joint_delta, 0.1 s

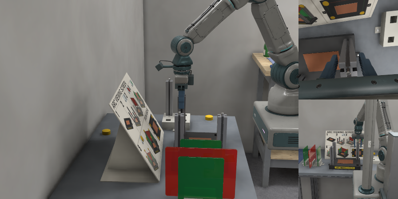R joints -20 22 2 108 -1 50 24, 499 171 164, 0 0 -100, -4 -100 0, 46. Torso joints 555. Base. Camera 495 1586 619, 9 -95 -30, -100 -9 -2

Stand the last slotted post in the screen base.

R501485500491501524499500
